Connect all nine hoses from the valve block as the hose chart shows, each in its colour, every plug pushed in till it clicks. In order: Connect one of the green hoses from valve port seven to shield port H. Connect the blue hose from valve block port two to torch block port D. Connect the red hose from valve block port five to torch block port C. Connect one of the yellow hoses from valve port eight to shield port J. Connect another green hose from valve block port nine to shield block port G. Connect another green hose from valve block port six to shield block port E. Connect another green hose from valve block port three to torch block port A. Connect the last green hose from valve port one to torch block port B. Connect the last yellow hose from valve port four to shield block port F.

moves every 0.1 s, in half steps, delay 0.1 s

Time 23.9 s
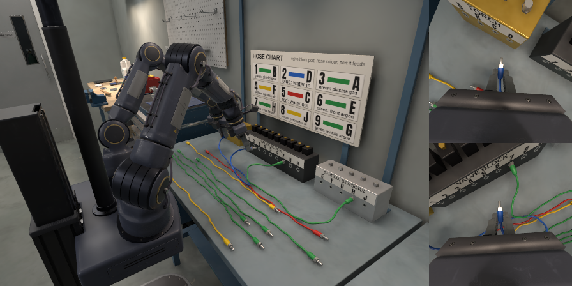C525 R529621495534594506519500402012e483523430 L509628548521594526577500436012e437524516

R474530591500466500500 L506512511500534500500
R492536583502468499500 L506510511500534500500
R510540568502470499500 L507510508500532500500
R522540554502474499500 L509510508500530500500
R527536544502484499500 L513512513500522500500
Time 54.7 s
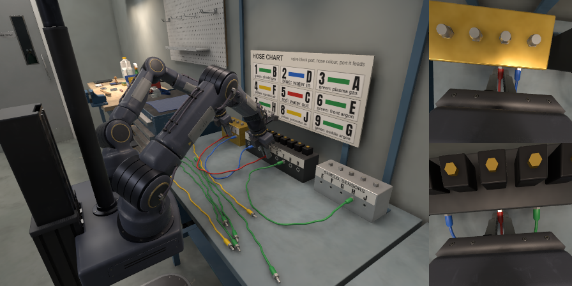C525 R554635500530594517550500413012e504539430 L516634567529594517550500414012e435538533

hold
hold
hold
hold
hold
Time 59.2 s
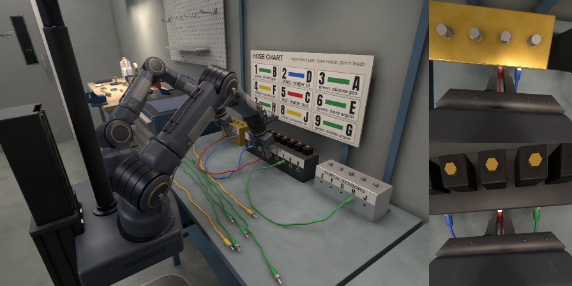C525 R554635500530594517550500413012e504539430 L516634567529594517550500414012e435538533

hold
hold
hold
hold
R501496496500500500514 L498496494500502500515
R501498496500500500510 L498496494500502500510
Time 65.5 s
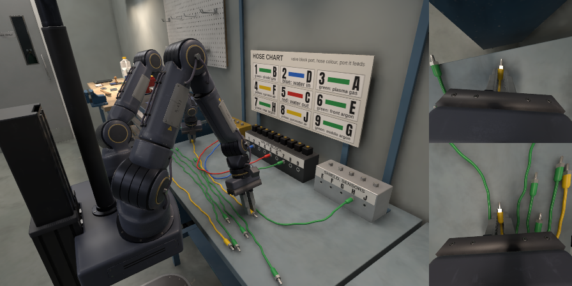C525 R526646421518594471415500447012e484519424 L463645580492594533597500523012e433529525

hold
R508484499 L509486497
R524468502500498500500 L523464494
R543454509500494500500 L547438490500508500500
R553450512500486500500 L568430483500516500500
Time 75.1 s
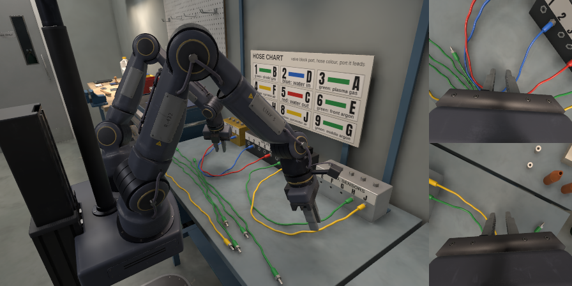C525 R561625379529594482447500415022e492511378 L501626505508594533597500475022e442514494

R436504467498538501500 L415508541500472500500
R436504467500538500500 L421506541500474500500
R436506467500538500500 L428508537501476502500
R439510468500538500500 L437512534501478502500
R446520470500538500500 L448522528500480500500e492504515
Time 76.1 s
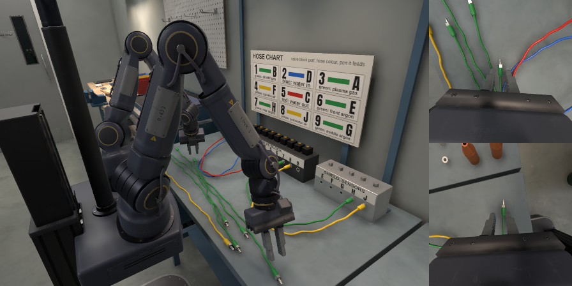C525 R534636364512594467406500465022e491511386 L470636522495594533599500515022e435513499

hold
hold
hold
R499510496500502500500 L503506501497496511500
R497520492500504500500 L503510501496492525500
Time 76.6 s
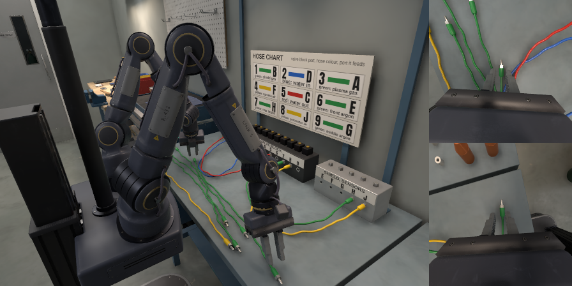C525 R534637364512594467406500467022e493512386 L470637522494594533599501516022e437514499

R497526492501506502500 L504514499495490529500
R496524493500506500500 L501514497494492527500
R494520496500504500500 L497516499495492523500
R495518497 L496518499496494518500
R499514498 L495520497
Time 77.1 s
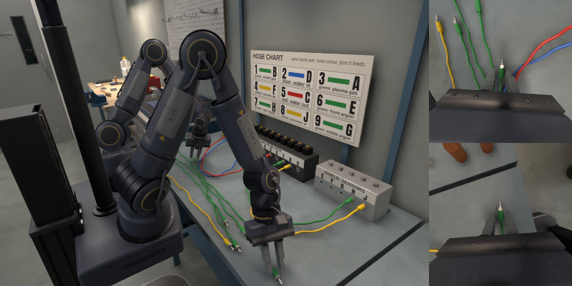C525 R533643362509594467404499471022e499516391 L471641522469591527594525523022e448522502

R499512498 L495518497
R497508499 L496512499500500500500
R498504501 L498506501
R498504501 L498504501
R500504500 L498506501
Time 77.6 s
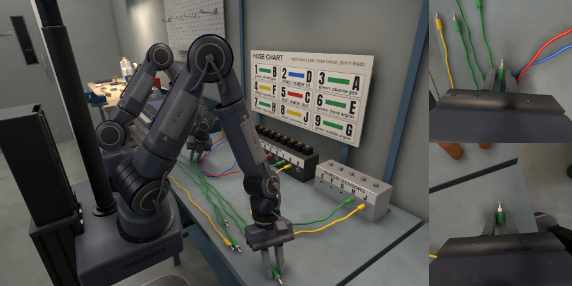C525 R533646362509594467404499471022e501517392 L470644521467590527593528523022e450523502

R500506500
R500506500500500500478 L498506501500500500478
hold
hold
hold
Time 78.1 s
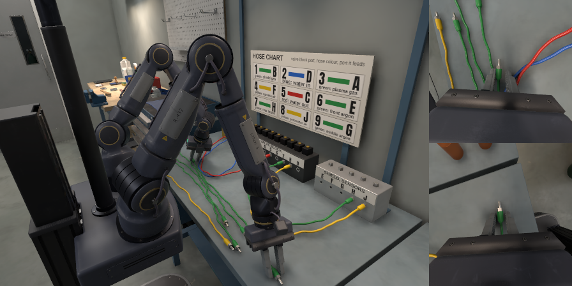C525 R533646362510594467404500471022e502517392 L470644521467591527594527523018e451523502

hold
hold
hold
hold
hold
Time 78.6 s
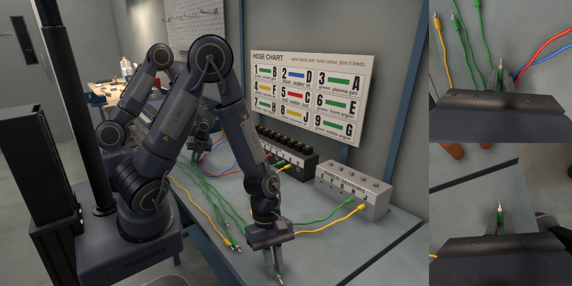C525 R533646362510594467404500471012e501518393 L470645521467591527594527523012e451524502

hold
hold
hold
hold
hold
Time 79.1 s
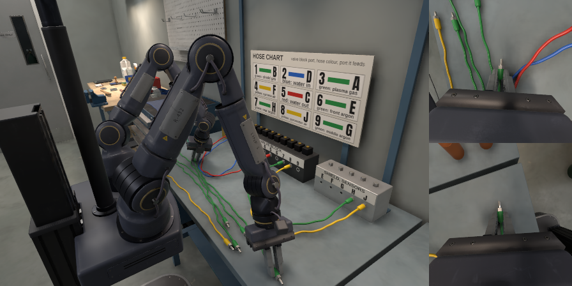C525 R533646362510594467404500471012e501518393 L470645521467591527594527523012e451524502

hold
hold
hold
hold
hold
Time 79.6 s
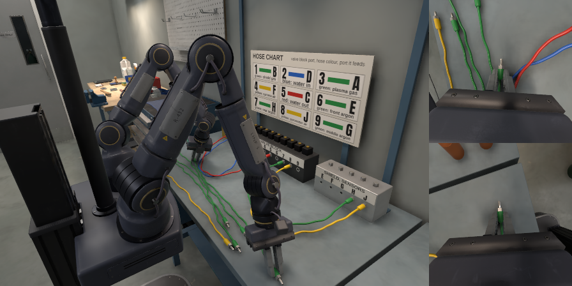C525 R533646362510594467404500471012e501517393 L470645521467591527594527523012e451524502

R511488507 L508486504
R524472515500496500500 L521470506
R535460522500484500500 L544452506499508498500
R539460527502470499500e476480466 L561444507499518496500
R542462532502462499500e478484467 L576446506498526494500
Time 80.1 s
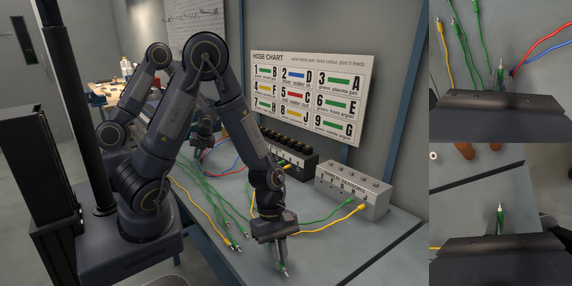C525 R538641365511594467406499466012e498515389 L475639522468591527594527521012e449522502

R543466534500460500500e485490473 L582452506498530494500
R546470537500460500500 L587460509497532492500
R548474535500462500500 L590466506497530492500
R548478535500462500500 L594472496497530492500
R549482534499462498500 L598474484497532492500
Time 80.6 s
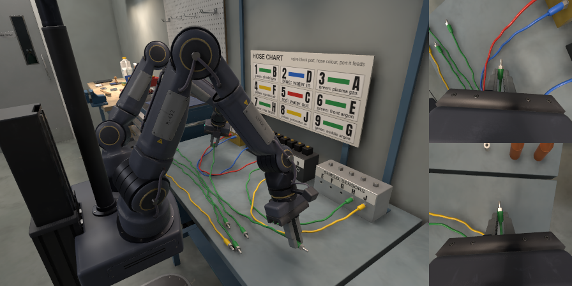C525 R550633374521594474423499436012e494512382 L497627524480593532597522496012e449522501

R550484536501462497500 L592478467497532492500
R550484536502462499500 L585484451497532492500
R548484537500460500500 L575490433497532492500e526516483
R546484535500462500500 L566494425497532492500
R546484535502462499500 L564496421497532492500
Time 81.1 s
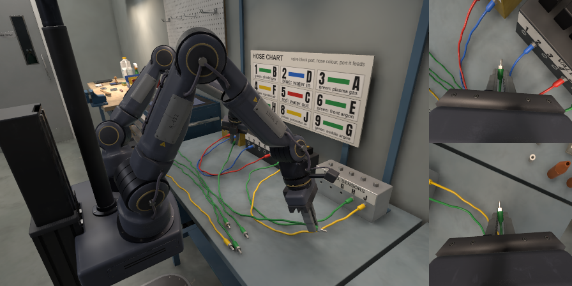C525 R565628384530594484454499411012e497515379 L523622511497594533592516464012e458527496

R545486533502462499500 L563498424497530492500
R544488538500462500500 L565500423496530493500
R544488542500460500500 L565502423496530493500
R541486545499462498500 L563502424497530492500
R535486547501462497500 L561502423497532492500
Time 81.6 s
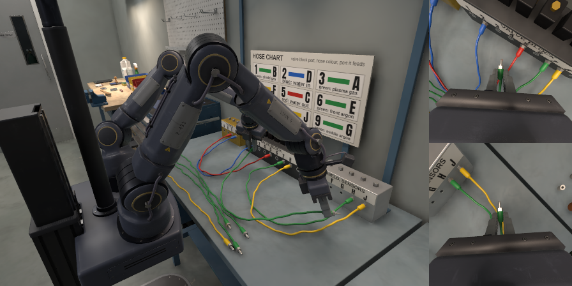C525 R578625394533594495487500401012e503518376 L540623491511595529579509440012e466532488

R527488554502460499500 L561512425497532491500
R521494556500462500500 L562522433496530493500
R517506558500462500500 L560528440496528493500e539548485
R515516558500462500500 L556528446497526492500
R516526554502462499500 L548528454498522494500
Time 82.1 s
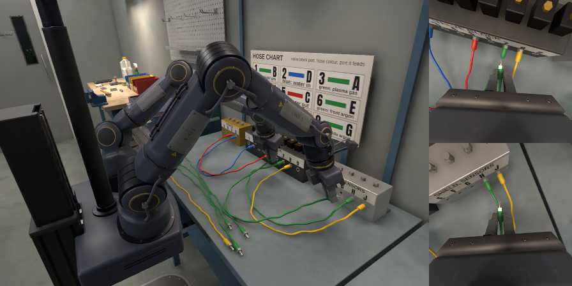C525 R584624407533594506518500402012e508522375 L555627474522595522562504422012e473540483

R516530547501462497500 L539524459498518494500
R517530539499468498500 L532520468499514496500
R519528532500474500500 L526518477499508496500
R516522524500486500500 L520514485
R510516518 L513510487
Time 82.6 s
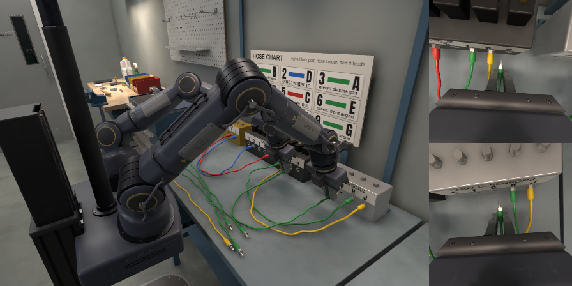C525 R589632418530594516548500412012e517531376 L566633464529594517550501414012e479550478

R504506511 L504504492
hold
L496498501500502500500
hold
L498498501500500500500
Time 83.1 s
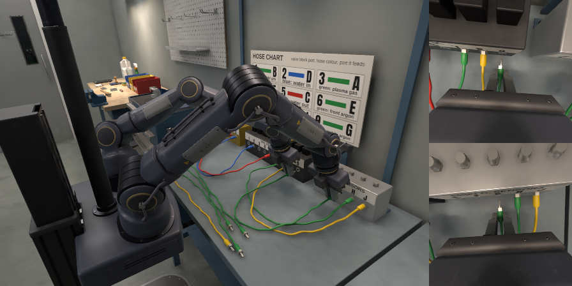C525 R591635421530594517549500413012e519534377 L568635462529594517550500413012e481552476

L498498501
hold
hold
hold
hold
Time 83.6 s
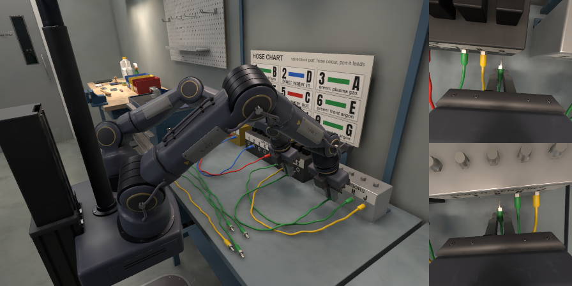C525 R591635420530594517549500413012e519533377 L568635462529594517550500413012e481553476

hold
hold
hold
hold
hold
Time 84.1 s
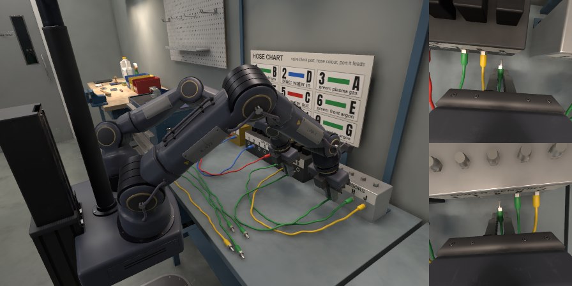C525 R591635420530594517549500413012e519533377 L568635462529594517550500413012e481553476

hold
hold
hold
hold
hold
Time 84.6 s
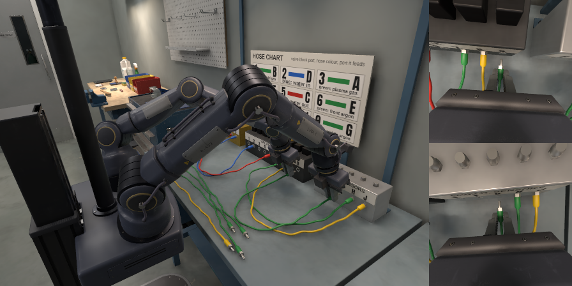C525 R591635420530594517549500413012e519533377 L568635462529594517550500413012e481553476

hold
hold
R501500504 L501494502
R507500508 L506488504
R511498509 L510490505
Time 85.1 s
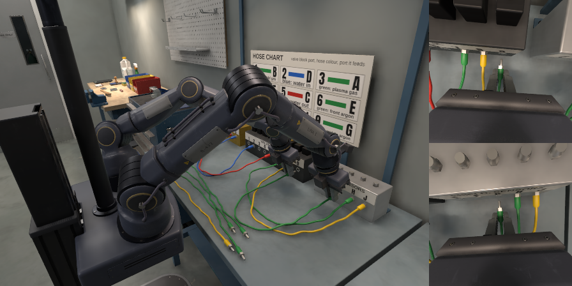C525 R592635421530594517549500413012e519534377 L569635462529594517550500413012e481553476

R511496507 L510496505
R511498507 L510500505
R511498507 L509496508
L506496506
hold
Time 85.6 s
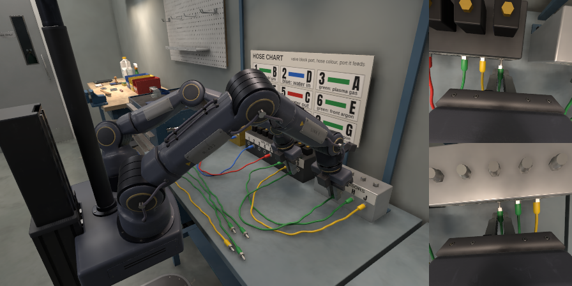C525 R595635423529594517549500413012e521536379 L572634464529594517550501413012e482556475

hold
hold
R509500508 L508496506
R516500511 L516496509
R520502515 L521496512
R522502514 L519496513
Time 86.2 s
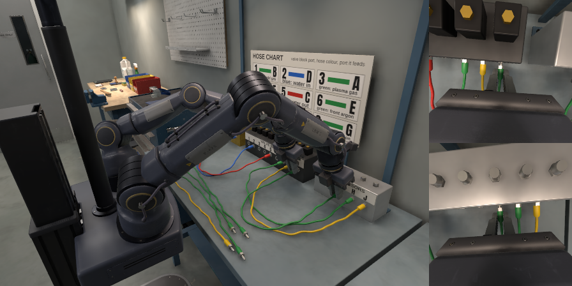C525 R596635423529594516549500413012e523538380 L573634465528595517550501413012e484560475

R519502513 L521496512
R516502511
R514500510 L510496505
R507500508 L505496503
R504500505 L500496500
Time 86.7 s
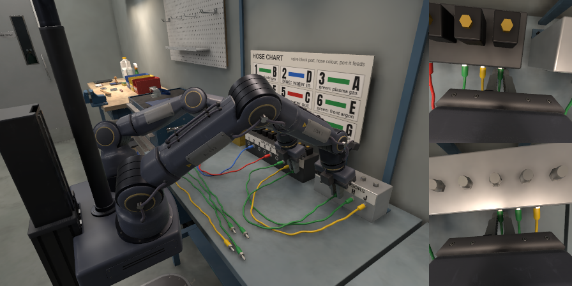C525 R597635424528595516549500413012e523539381 L574634465527595517550501413012e484561474

R499500503 L497494497
R499500503 L497494497
hold
hold
R499500504501498497515 L497494499499500498514
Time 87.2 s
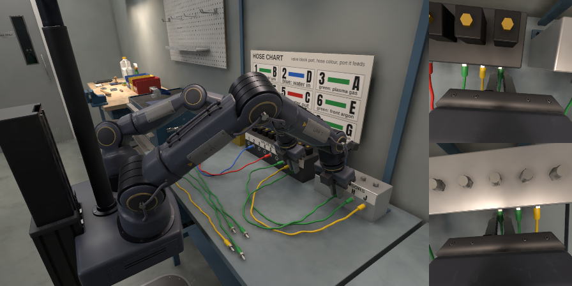C525 R597635424529594516549500413012e522538380 L574634465529594517550501413012e483559475

R499500503501498497510 L497494499499500498510
hold
R498498501500500500500
R494490500 L489488497
R489478497 L478468492
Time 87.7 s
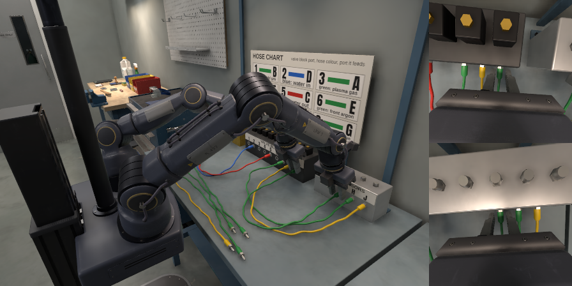C525 R597635424530594517550500413022e522537380 L574633465529594517550500413022e483557475

R481466494500506500500 L460448494500492500500
R473458490500514500500 L438442504500480500500
R464458487500520500500 L418450521500472500500e455422523
R459460486500526500500 L403466537500468500500e448422532
R454468490500528500500 L398486549501466502500
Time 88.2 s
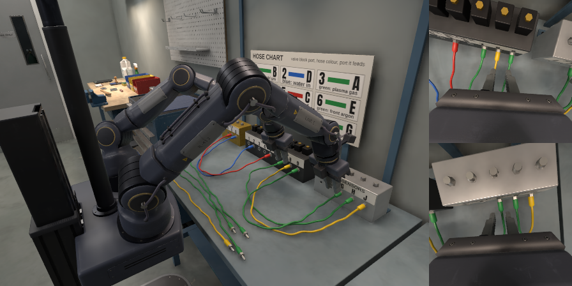C525 R590625421532594513537500407022e514528379 L557621468526594522564500424022e472538480

R449476494500528500500 L398496555501466502500
R447486493500528500500 L399502557498466501500
R446494491500528500500 L397504558498466501500
R446498489498528501500e471476508 L394506556501466502500
R446502489498528501500e473480509 L398506553501468502500
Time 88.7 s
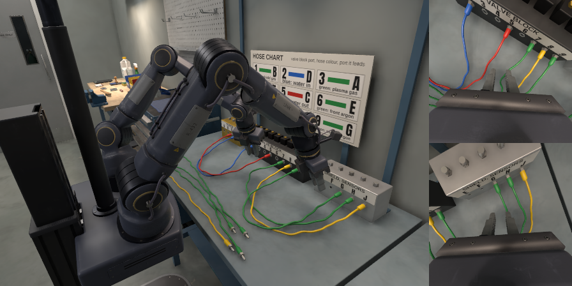C525 R577622419534594504512500401022e504519382 L531621483518594529585500447022e457523486

R444504489500528500500e471480514 L400506555500466500500
R444502491500528500500 L406504559500466500500
R442502490500528500500 L405504562501466502500
R442502490500528500500 L405506557501468502500
R440504491500528500500 L400508555501466502500
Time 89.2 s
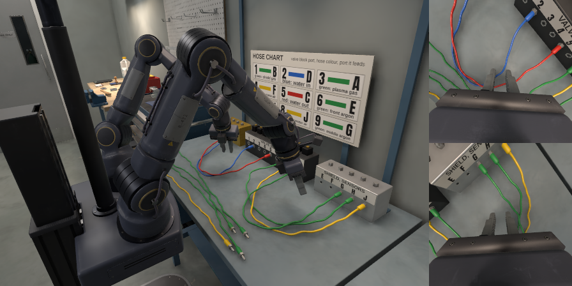C525 R562623416534594496486500401022e496513386 L506623498509594533597500475022e444515490

R442506492498528501500 L398508553500466500500
R442506492498528501500 L398506555500466500500e447482524
R442504490500528500500 L399504557500468500500
R441502488500528500500 L397504558500466500500
R442502486500530500500 L396502556501466502500
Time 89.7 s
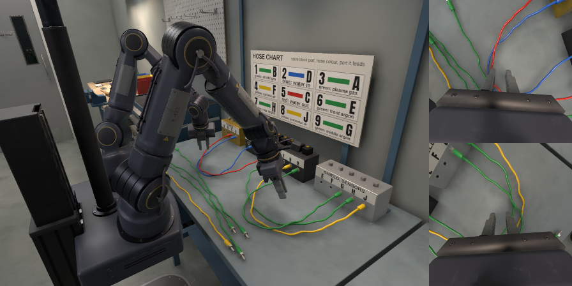C525 R549625414532594488464500407022e490511389 L482624512500594534600500502022e432511495

R445502487500528500500 L398502553501468502500
R443506487500528500500 L398502555500468500500
R441506488501528502500 L398504555500466500500
R441504493501528502500 L401504550500466500500
R442504492500528500500 L398504549501468502500
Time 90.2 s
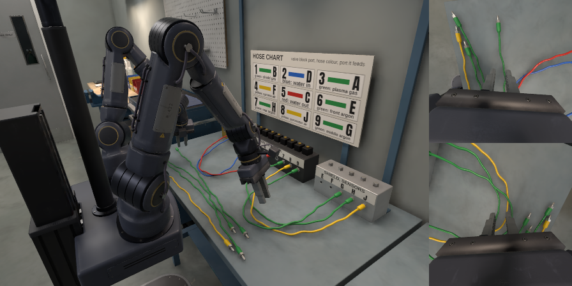C525 R534626411528594480441500419022e484508390 L455626527490594532595500532022e417508499

R443504487500528500500 L393502553501468502500
R446506489500528500500 L395504552500468500500
R446508491500528500500 L398504549500468500500
R449514492498528501500 L408504546501470502500
R454520494500526500500 L423508541503472501500
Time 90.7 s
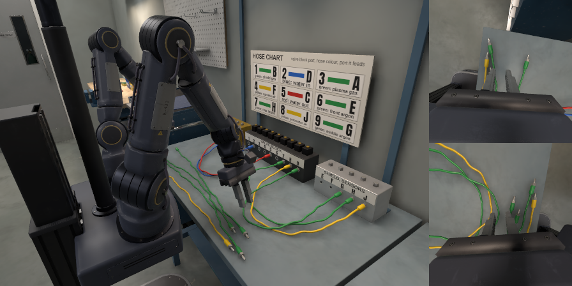C525 R520628409522594473422500437022e479506392 L428627540481594527581500558022e403507500

R460526494501524502500 L439516533503476501500
R468530494501522502500 L451528525500480500500
R477530495500518500500 L466536518500484500500
R486528496500512500500 L482538508500488500500
R493520498 L492528501
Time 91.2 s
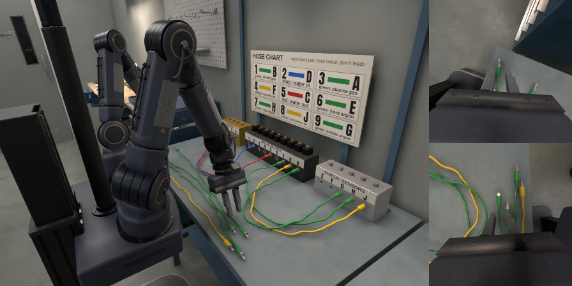C525 R511635408516594469411500453022e480508402 L415634548476594523569500573022e406509505

R497510497 L497512497500498500500
hold
hold
hold
R499500498500502500500 L499500498
R499500498501502502500 L497502499
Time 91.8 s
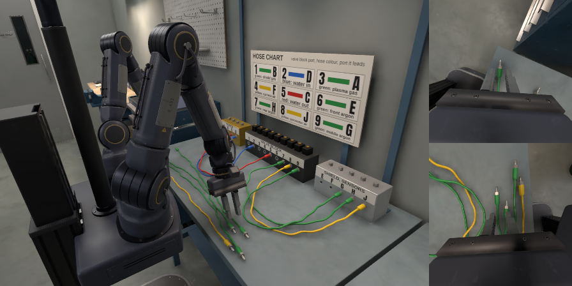C525 R511637408515594469411500455022e481509405 L414637548475594522567500574022e411510507

R496504495495504510500 L494514502503498501500
R491508492490506520500 L491526505
R489512491487508525500 L493530504
R489512491488508527500 L494528502
R489514491491508522500 L497522497
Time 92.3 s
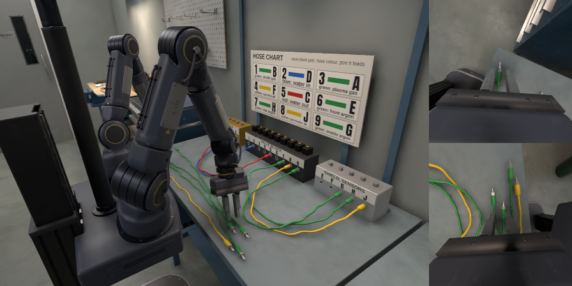C525 R510639407502593463410486459022e487512406 L413641549474594523567500575022e417513510

R489516493493506517500 L501514497
R490518495 L511508509
R493516498 L520502521
R497510497 L519500513
R499506496 L513500496
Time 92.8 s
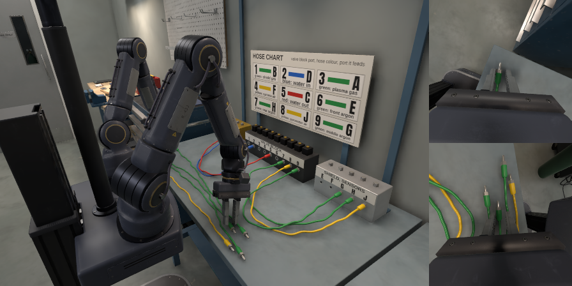C525 R507643406489590458411472464022e494517410 L415645551474594523567500575022e423516514

R499504496 L509502489
R499504496 L505504490
L504506492
R499502498
R499502498500500500478 L502506493499500498478
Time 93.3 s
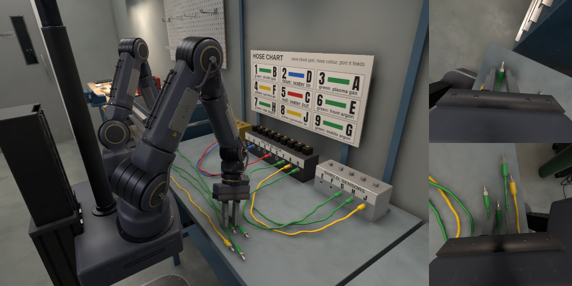C525 R507645405489590458411473464022e494518411 L417645551474594524567500575022e424516513

hold
hold
hold
L505506496497500499500
hold
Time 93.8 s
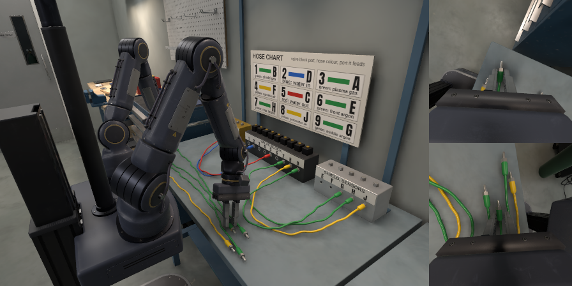C525 R507645405489590458411473464012e495518411 L417645550474594524567500574014e424516513

hold
hold
hold
hold
hold
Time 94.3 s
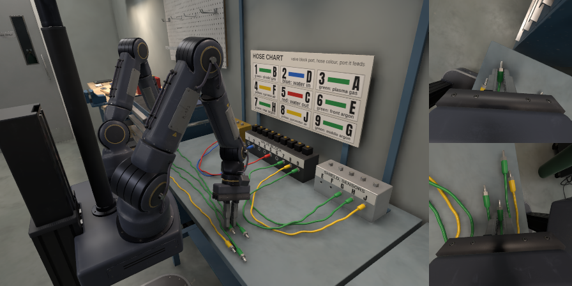C525 R507645405489590458411472464012e495518411 L417645550474594523566500575013e424516513

hold
hold
hold
hold
hold
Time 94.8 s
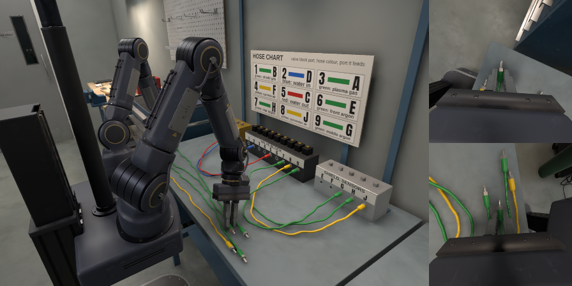C525 R507645405489590458411472464012e495518411 L417645550474594523566500575013e424516513

hold
hold
L502506499499500498514
L502506499499500498506
hold
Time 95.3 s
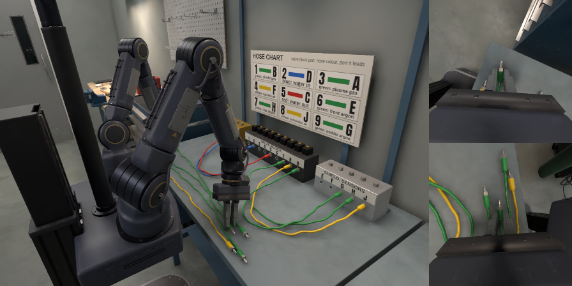C525 R507645405489590458411472464012e495518411 L417645550474594523566500575013e424516513

hold
hold
L506504500
L506500492
L509500490
